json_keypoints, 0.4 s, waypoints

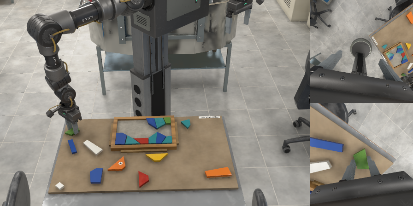R 35 -603 33, 0 0 -100, -99 -11 0, 34. L 379 79 437, 0 0 -100, 0 -100 0, 110. Base. Camera 1272 -1156 1172, -60 51 -61, 66 75 -2
{"right": {"points": [34.9, -603.4, 153.2, 62.4, -599.9, 33.4, 8.3, -605.9, 33.1]}, "left": {"points": [378.9, 78.5, 557.3, 378.9, 13.5, 437.3, 378.8, 143.5, 437.3]}, "base": [0.0, 0.0, 0.000]}

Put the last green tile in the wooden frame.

{"right": {"points": [36.5, -600.2, 171.2, 46.9, -598.3, 51.2, 26.9, -601.1, 51.2]}, "left": {"points": [378.9, 78.7, 557.3, 378.9, 13.7, 437.3, 378.8, 143.7, 437.3]}}
